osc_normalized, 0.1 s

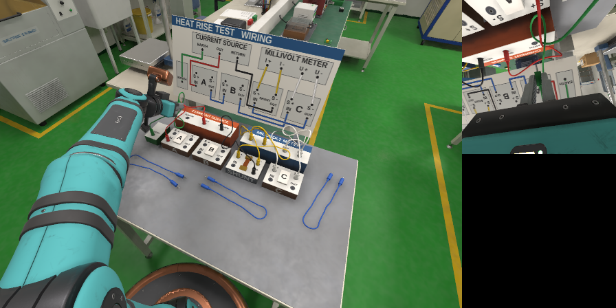R 685 163 970, 81 -23 -53, 27 96 0, 12. Camera 67 -167 1484, 64 13 -76, 21 -98 2

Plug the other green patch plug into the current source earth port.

[0.031, -0.002, -0.086, 0.002, -0.016, -0.009, 1.00]
